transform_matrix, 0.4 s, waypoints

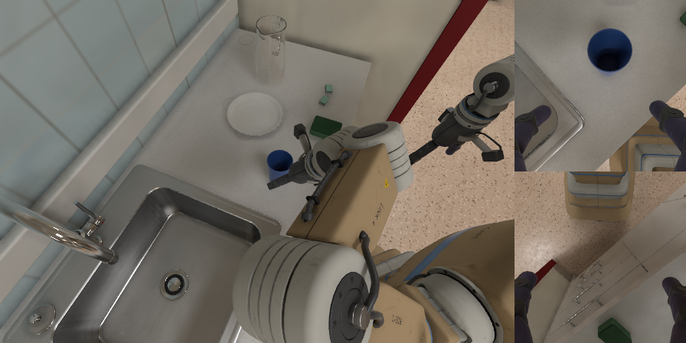R 283 19 1117, 0 0 -100, 0 100 0, 126, tips 0 -74 146, 0 74 147. L 373 308 1085, 38 5 -92, 7 -100 -2, 102, tips 0 59 146, 0 -60 146. Camera 124 495 1636, 46 -17 -87, -37 -93 -1
right matrix: -1.000 0.000 -0.002 0.283 0.000 1.000 -0.002 0.019 0.002 -0.002 -1.000 1.117; gripper: 0.126; thumb: 0.000 -0.074 0.146; index: 0.000 0.074 0.147
left matrix: 0.922 0.071 0.381 0.373 0.058 -0.997 0.046 0.308 0.383 -0.020 -0.923 1.085; gripper: 0.102; thumb: 0.000 0.059 0.146; index: 0.000 -0.060 0.146

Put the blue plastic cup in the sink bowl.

right matrix: -1.000 0.000 -0.001 0.283 0.000 1.000 -0.001 0.019 0.001 -0.001 -1.000 1.117
left matrix: 0.705 0.136 0.696 0.430 0.095 -0.991 0.098 0.291 0.703 -0.003 -0.711 1.048; gripper: 0.103; thumb: 0.000 0.060 0.146
